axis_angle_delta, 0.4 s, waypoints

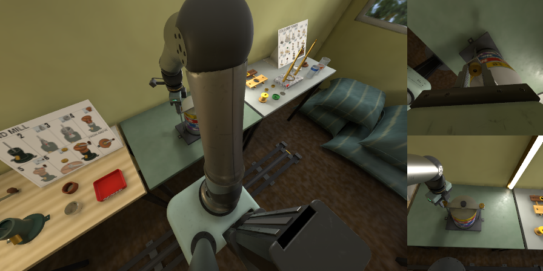R 456 -62 235, 1 1 -100, 86 -51 0, 27. Camera -10 110 731, 45 -31 -84, -57 -82 0

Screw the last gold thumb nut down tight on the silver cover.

position: -0.1 0.0 -0.1; rotation: 0.00 0.00 -1.00 50.5; gripper: 0.0
